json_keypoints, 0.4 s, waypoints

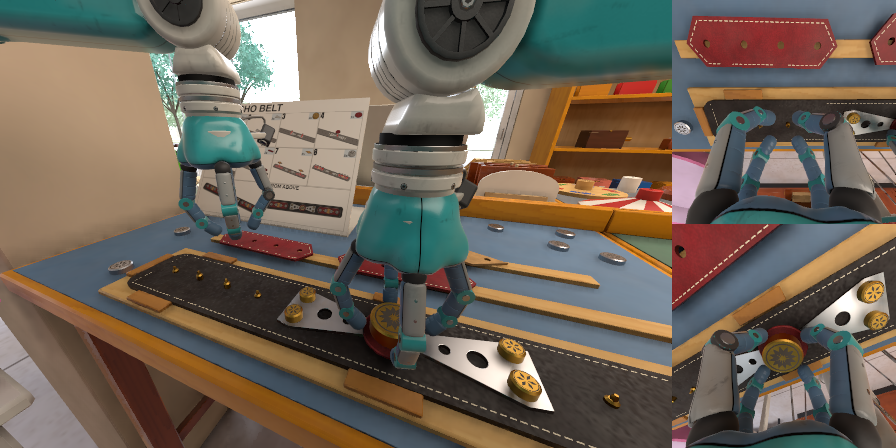R 335 -5 896, 0 0 -100, -100 -9 0, 51, tips 0 -32 123, 33 0 123, 0 33 123, -33 0 123. L 408 201 947, 0 0 -100, 57 -82 0, 30, tips 0 22 123, 22 0 123, 0 -22 123, -22 0 124. Base. Camera 168 18 1059, 91 18 -38, 19 -98 0
{"right": {"points": [334.9, -5.1, 1016.1, 370.2, -1.5, 896.0, 299.1, -8.2, 896.2], "thumb": [0.0, -32.3, 123.0], "index": [32.7, 0.0, 123.0], "middle": [0.0, 32.5, 123.4], "ring": [-32.7, 0.0, 122.9]}, "left": {"points": [408.3, 201.4, 1067.2, 422.5, 181.0, 947.2, 394.0, 221.9, 947.2], "thumb": [0.0, 21.5, 123.3], "index": [21.6, 0.0, 123.0], "middle": [0.0, -21.7, 123.2], "ring": [-21.9, 0.0, 123.5]}, "base": [0.0, 0.0, 0.000]}

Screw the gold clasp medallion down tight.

{"right": {"points": [334.9, -5.4, 1016.4, 354.6, 25.2, 896.5, 315.9, -35.5, 896.3], "thumb": [0.0, -32.5, 123.0], "index": [33.3, 0.0, 123.2], "middle": [0.0, 32.9, 123.5], "ring": [-33.3, 0.0, 123.3]}, "left": {"points": [408.3, 201.3, 1067.2, 422.6, 180.9, 947.2, 394.0, 221.9, 947.2], "thumb": [0.0, 21.0, 123.4], "index": [21.8, 0.0, 122.9], "middle": [0.0, -21.1, 123.1], "ring": [-22.0, 0.0, 123.5]}}
